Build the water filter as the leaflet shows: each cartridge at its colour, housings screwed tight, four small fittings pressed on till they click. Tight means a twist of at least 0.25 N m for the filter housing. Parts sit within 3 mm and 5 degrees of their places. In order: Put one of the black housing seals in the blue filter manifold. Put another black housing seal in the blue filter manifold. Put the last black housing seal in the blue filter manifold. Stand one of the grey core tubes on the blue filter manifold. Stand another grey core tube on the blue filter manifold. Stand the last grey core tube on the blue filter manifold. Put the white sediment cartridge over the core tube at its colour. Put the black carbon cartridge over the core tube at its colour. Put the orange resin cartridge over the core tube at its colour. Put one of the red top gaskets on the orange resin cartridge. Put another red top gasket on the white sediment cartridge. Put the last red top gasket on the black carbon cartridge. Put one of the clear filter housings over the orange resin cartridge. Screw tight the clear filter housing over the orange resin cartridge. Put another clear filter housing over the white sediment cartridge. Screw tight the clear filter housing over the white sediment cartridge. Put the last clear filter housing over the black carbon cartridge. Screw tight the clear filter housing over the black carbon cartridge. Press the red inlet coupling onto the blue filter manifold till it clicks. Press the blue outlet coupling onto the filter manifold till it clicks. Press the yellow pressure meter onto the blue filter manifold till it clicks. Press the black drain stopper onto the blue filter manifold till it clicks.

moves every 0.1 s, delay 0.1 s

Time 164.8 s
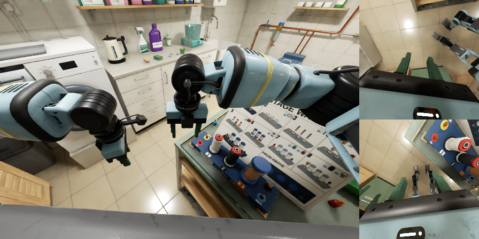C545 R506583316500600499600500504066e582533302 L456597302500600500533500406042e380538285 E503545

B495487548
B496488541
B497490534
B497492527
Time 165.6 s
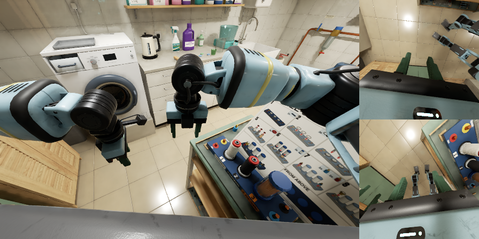C545 R506583316500600500600500504066e582533302 L456597302500600500533500406042e380538286 E503545

hold
hold
R507490500500500500507
R517480501
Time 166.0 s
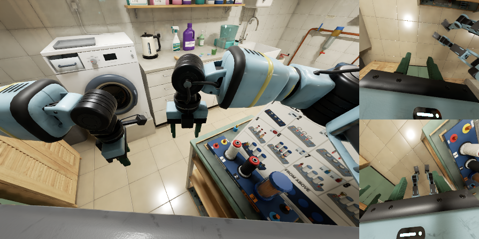C545 R506583316500600499600500504066e582533302 L456597302500600500533500406042e380538285 E503545

R533478502
R545481502
R553485503
R554489504500499500500
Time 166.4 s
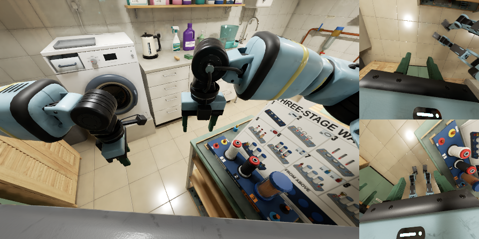C545 R519575317500600500600500504073e593530298 L456597302500600500533500406042e380538285 E503545

R555492502
R554494500
R554493500
R554491502
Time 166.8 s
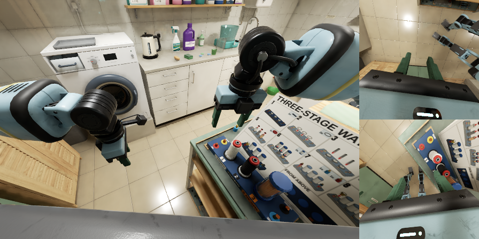C545 R545571318499600500600501505073e616532286 L456597302500600500533500406042e380538285 E503545

R556490503e532500470
R556491505e528498470
R557491505500499499500
R557491504
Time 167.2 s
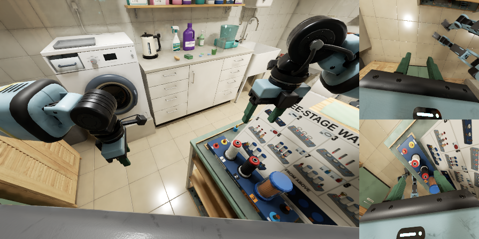C545 R566567320499600500600501505073e627532276 L456597302500600500533500406042e380538285 E503545

R556491503
R554490503
R553490502
R553491501
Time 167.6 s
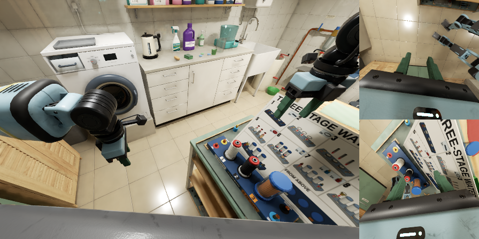C545 R593563322500600500600500506073e637534262 L456597302500600500533500406042e380538285 E503545

R555492502
R557492503
R556492502500499500500e506498486
R555494502e504496490
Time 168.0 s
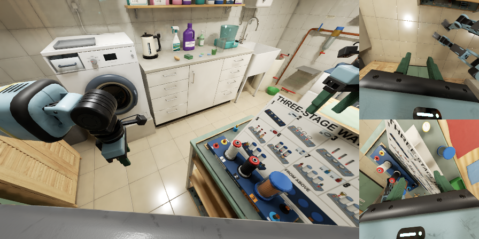C545 R614559323500600500600500506073e640535256 L456597302500600500533500406042e380538285 E503545

R555499502
R553508502500500499500
R545524502
R535538501
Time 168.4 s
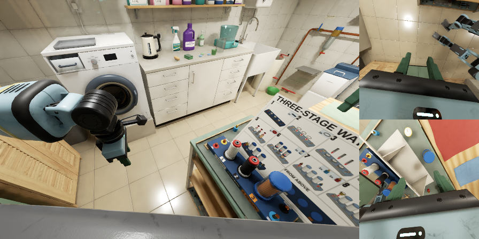C545 R637559324499600499600501507073e642535253 L456597302500600500533500406042e380538286 E503545

R521549501
R509554501
R502557500
R499555499501499500500
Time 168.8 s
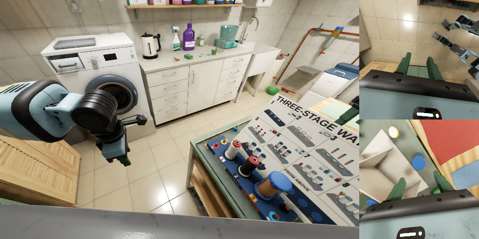C545 R647579324500600499600500507073e643541249 L456597302500600500533500406042e380538286 E503545

R499543500
R499529501
R499515502
R499506501
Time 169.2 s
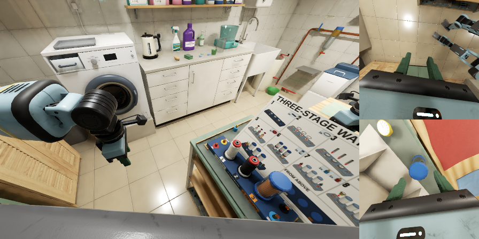C545 R647597324500600500600500508073e644545247 L456597302500600500533500406042e380538286 E503545

hold
hold
R499510501
R499520503499500499500
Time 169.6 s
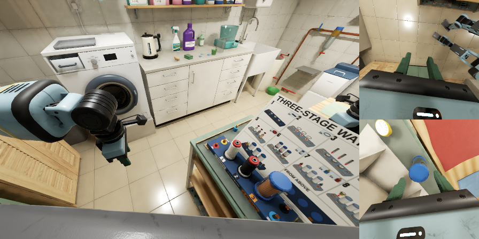C545 R647599324500600500600500508073e644546247 L456597302500600500533500406042e380538286 E503545

R499522502
R499517500500500500473e500500501
R499510500
hold
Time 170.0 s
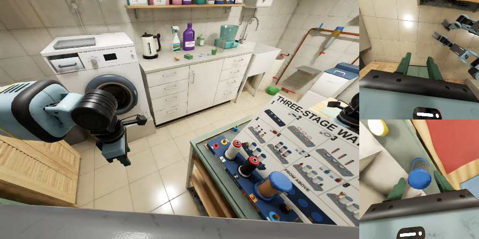C545 R647607325500600499600500508070e644547248 L456597302500600500533500406042e380538285 E503545

hold
hold
hold
hold
R497494507
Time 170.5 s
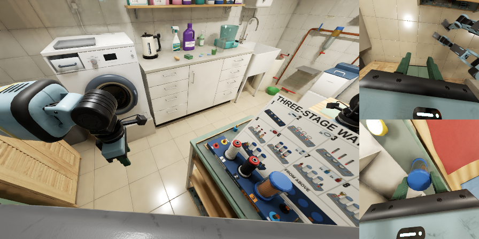C545 R647608325500600499600500508055e644547248 L456597302500600500533500406042e380538286 E503545

R492486515
R486476526
R482469535
R479467541
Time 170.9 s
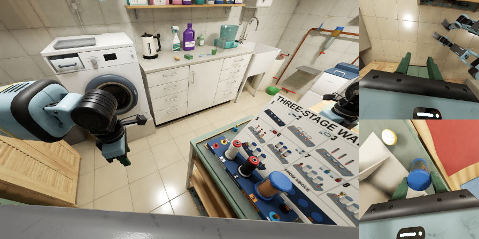C545 R642601333500600499600500508055e642546254 L456597302500600500533500406042e380538286 E503545

R476468543
R475471543
R473474542
R467478539
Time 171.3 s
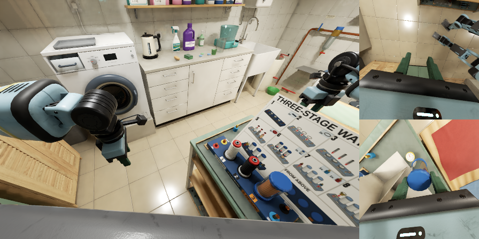C545 R632588351500600499600500508055e631542272 L456597302500600500533500406042e380538286 E503545

R461482536
R456486532
R454488527500499499500
R462492519500493499500
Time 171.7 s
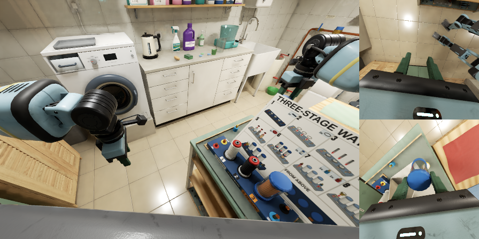C545 R615580366500600499600500508055e614537288 L456597302500600500533500406042e380538285 E503545

R473496511501487500500
R480498505501483501500
R482498502500481501500
R481498502500480500500
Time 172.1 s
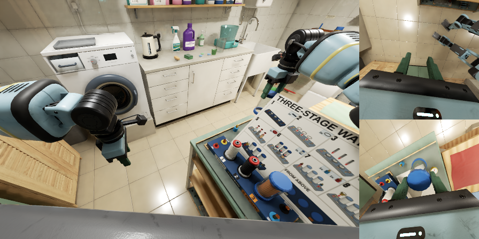C545 R602578370500600500595500531055e605536294 L456597302500600500533500406042e380538286 E503545

R481499501500480500500
R481500500500480500500
R480500497500481500500
R475499494500484500500
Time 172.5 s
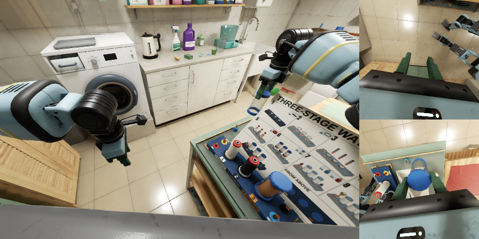C545 R595578370501600500584499555055e604536294 L456597302500600500533500406042e380538286 E503545

R470498490499488500500
R462499482499493501500e508498495
R457498473
R460491465
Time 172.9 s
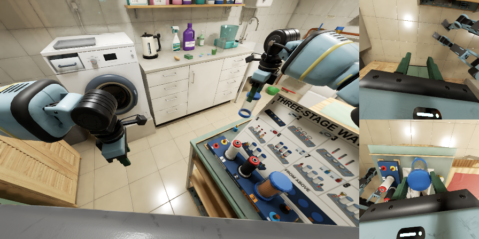C545 R580578364501600500574500567055e606536293 L456597302500600500533500406042e380538285 E503545

R466482460
R473477455
R478478452
R482480454500499500500
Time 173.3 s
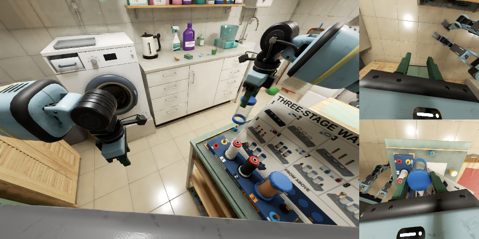C545 R567571346500600500574500567055e613534288 L456597302500600500533500406042e380538285 E503545

R485484460500496500500e512485487
R490490471499489500500e508485490
R494495481499484500500e505493494
R496500487499481500500e504499496
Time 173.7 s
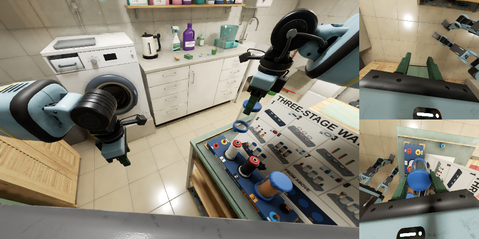C545 R561565331501600500566499575055e619529283 L456597302500600500533500406042e380538286 E503545

R496502488500481500500
R497505488500481500500
R497507488499481500500
R497507489499481501500
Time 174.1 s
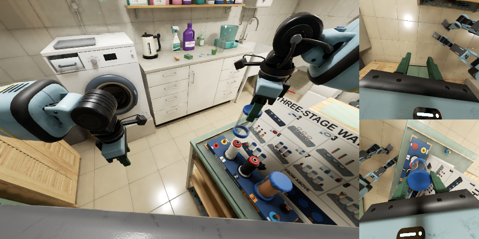C545 R560567326501600500542499591055e620529282 L456597302500600500533500406042e380538286 E503545

R497508490500482500500
R497510490500487500500
R497511490500492500500
R498508494
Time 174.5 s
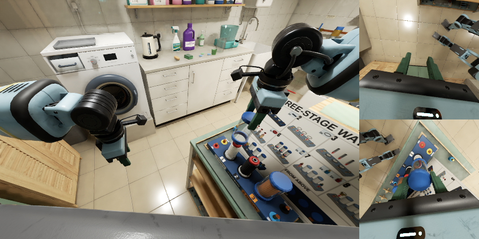C545 R558572320501600500519500598055e622532281 L456597302500600500533500406042e380538285 E503545

hold
R500501500
hold
hold
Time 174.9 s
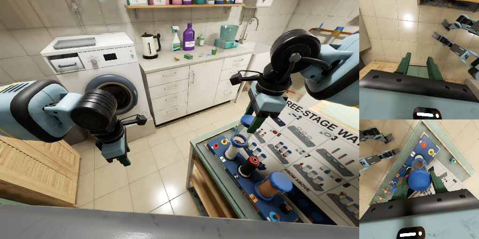C545 R558573320501600500519500598055e623533280 L456597302500600500533500406042e380538285 E503545

hold
R499505499
R499512499
R499522499
R498530499
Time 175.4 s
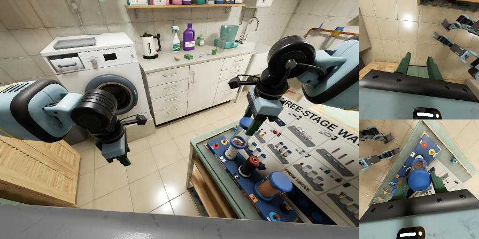C545 R558578320501600500519500598055e623535280 L456597302500600500533500406042e380538286 E503545

R498536500
R498537501
R500530501e501510500
R501520500
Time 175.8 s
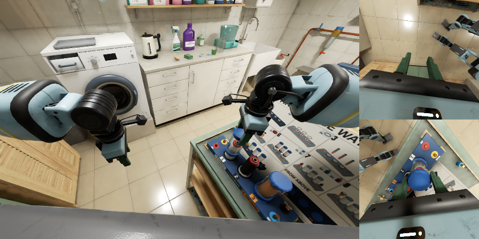C545 R557592320501600500519500598055e623541281 L456597302500600500533500406042e380538285 E503545

R501510500
R501504500
hold
hold
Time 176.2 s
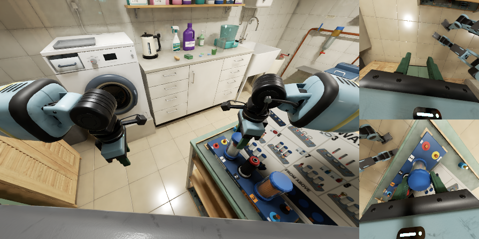C545 R558596320501600500519500598055e624543280 L456597301500600500533500406042e380538285 E503545

hold
R502500500
R503501499
hold
R501502500
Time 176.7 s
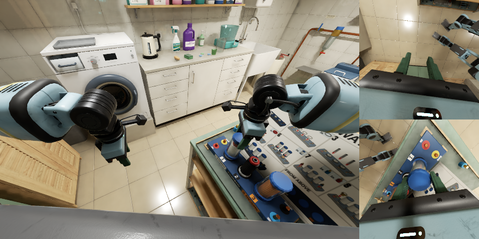C545 R558596319501600500519500598055e624543280 L456597301500600500533500406042e380538285 E503545

R501503500
R501503500
hold
hold
R501501499500506500500
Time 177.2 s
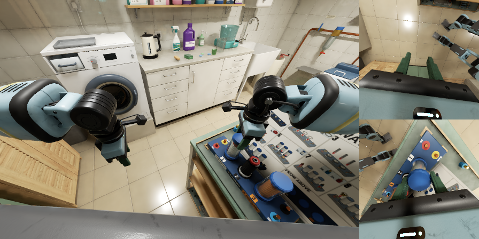C545 R559597320500600500519500598055e625543280 L456597301500600500533500406042e380538285 E503545

R501501499500516500500
R501501499500532500500
R501501500500545500500
R501501499500552500500e499498500
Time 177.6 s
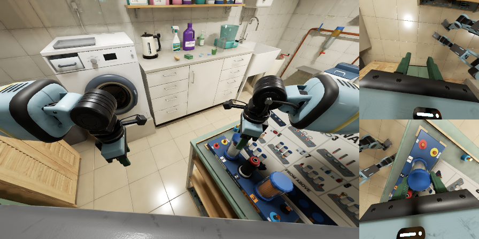C545 R559597320500600500542500591055e625543280 L456597301500600500533500406042e380538285 E503545

R501501499500554500500
R501501499500554500500
R500501499500554500500
R500501499500554500500
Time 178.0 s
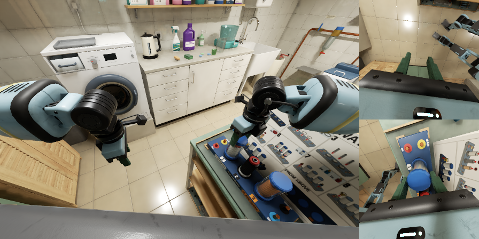C545 R559597320500600500594500535055e625544280 L456597302500600500533500406042e380538285 E503545

R500501499500553500500e499497501
R499501499500553500500
R499501500500553500500
R499501500500553500500
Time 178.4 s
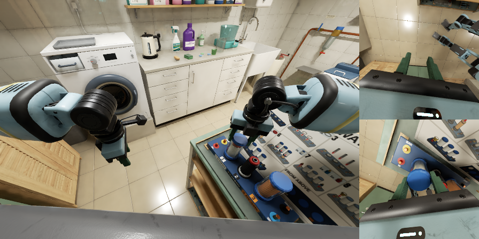C545 R558597320500600500591500458055e624543280 L456597301500600500533500406042e380538285 E503545

R499501500500553500500
R499501500500554500500e499498500
R500501501500552500500
R500501501500543500500
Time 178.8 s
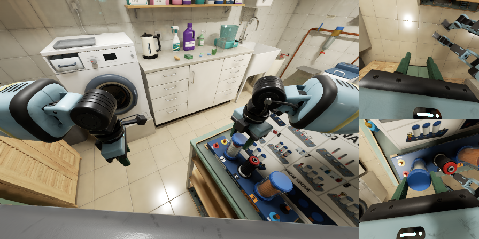C545 R559597320500600500525500403055e624543280 L456597302500600500533500406042e380538286 E503545

R500501501500530500514
R500501501500511500512
R499500501500493500500
R499498500500484500500
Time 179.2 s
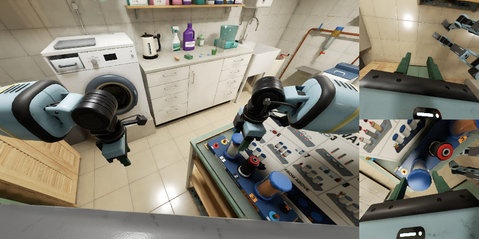C545 R559598320500600500492500400067e624544280 L456597302500600500533500406042e380538286 E503545

R500498499500480500500
R501499499500474500500
R501500500500466500500e500497500
R500501500500456500500
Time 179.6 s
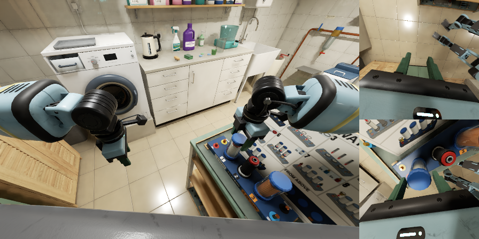C545 R559597320500600500520500402067e624544280 L456597302500600500533500406042e380538286 E503545

R500500500500449500500
R500500499500446500500
R500500500500445500500
R500501500500445500500e499498501
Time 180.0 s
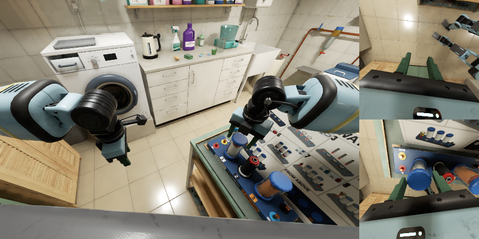C545 R559597320500600500580500439067e624544280 L456597302500600500533500406042e380538286 E503545

R500501500500445500500
R500500499500444500500
R500499499500444500500
R500500500500445500500
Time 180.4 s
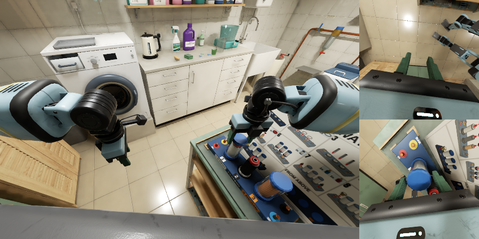C545 R558597320500600500599500517067e624543280 L456597302500600500533500406042e380538285 E503545

R501500500500445500500e500498500
R501500500500445500500
R500500501500445500500
R499500501500445500500
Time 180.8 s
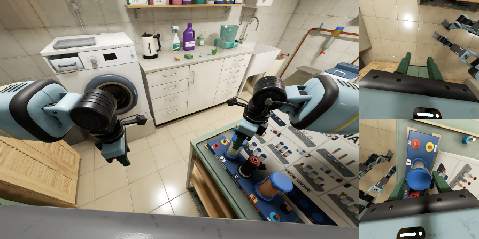C545 R559597319501600500555500584067e625543279 L456597301500600500533500406042e380538285 E503545

R500500501499444500500e500499500
R500500500499444500500
R500500500500445500500
R500501500500445500500
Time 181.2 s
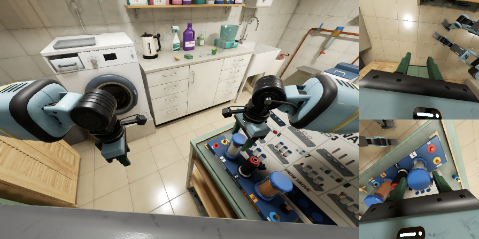C545 R559597320501600500475500597067e624544280 L456597302500600500533500406042e380538285 E503545

R500500500500445500500e500499500
R500500500500445500500
R500500500500445500500
R500500500499444500500
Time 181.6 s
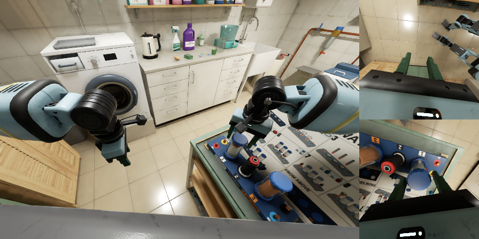C545 R559597320500600501413500548067e624544280 L456597302500600500533500406042e380538285 E503545

R500500500499444500500e500498500
R500500500500445500500
R500500500500447500500
R500501500500456500500
